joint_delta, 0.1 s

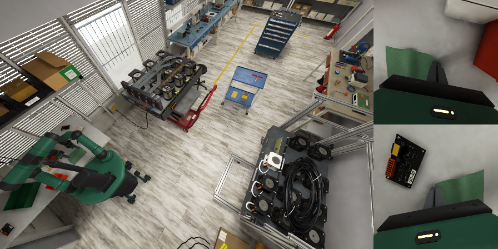R joints 14 42 43 89 -31 62 -51, 528 -67 878, 0 0 -100, -100 2 0, 3. L joints 7 38 31 88 -22 59 -62, 533 78 877, 0 0 -100, 100 -3 0, 2. Torso joints 547. Base. Camera -977 -395 2426, 27 -40 -88, -85 -53 -2

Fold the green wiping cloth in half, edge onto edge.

R507478510495516524492498 L506477508496512526494498 B500500500
